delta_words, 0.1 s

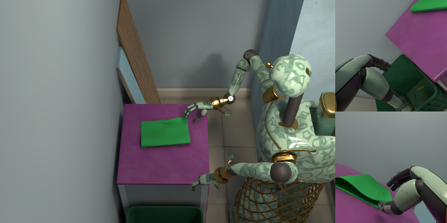R 66 1659 1215, -64 66 -40, -73 -68 4, 35, tips 12 15 104, 18 63 105, 3 64 105. L 115 1630 844, 0 100 0, 100 0 -2, 81, tips 13 10 103, 18 -89 104, 3 -90 105. Camera 2456, -2 80 60, 100 2 0

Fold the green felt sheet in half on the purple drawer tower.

R right 13 up 14 away 11 tipaway 6 tipright 3 open 35t500479500i500520500m500521500 L right 0
